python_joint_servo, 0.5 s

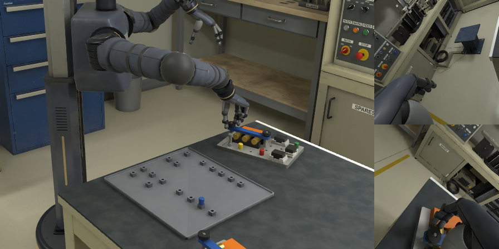R joints 99 49 -117 116 63 -38 39, 502 -130 72, -1 -1 -100, 75 66 -2, 37, tips 16 21 125, 24 73 125, 6 73 125, -10 40 63, -21 39 57. L joints 49 68 -19 135 71 -101 50, 423 293 256, 0 0 -100, -100 0 0, 96, tips 15 12 123, 21 -106 124, 4 -106 125, -12 -107 122, -28 -104 102. Torso joints 561. Base. Camera 275 -1794 802, 4 91 -41, 100 -3 3
right.servo_j([1.730, 0.862, -2.039, 2.022, 1.105, -0.670, 0.679])
right.gripper.move(0.037)
right.move_thumb(0.016, 0.021, 0.125)
right.move_index(0.024, 0.073, 0.125)
right.move_middle(0.006, 0.073, 0.125)
right.move_ring(-0.010, 0.040, 0.063)
right.move_little(-0.021, 0.039, 0.057)
left.servo_j([0.862, 1.189, -0.337, 2.364, 1.234, -1.763, 0.866])
left.gripper.move(0.096)
left.move_thumb(0.015, 0.012, 0.123)
left.move_index(0.021, -0.106, 0.124)
left.move_middle(0.004, -0.106, 0.125)
left.move_ring(-0.012, -0.107, 0.122)
left.move_little(-0.028, -0.104, 0.102)
torso.move(0.561)
base.move(0.000, 0.000, 0.000)

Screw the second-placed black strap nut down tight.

right.servo_j([1.739, 0.863, -2.046, 2.019, 1.119, -0.654, 0.657])
right.gripper.move(0.027)
right.move_thumb(0.015, 0.026, 0.124)
right.move_index(0.024, 0.068, 0.125)
right.move_middle(0.007, 0.068, 0.125)
right.move_ring(-0.010, 0.041, 0.065)
right.move_little(-0.021, 0.039, 0.059)
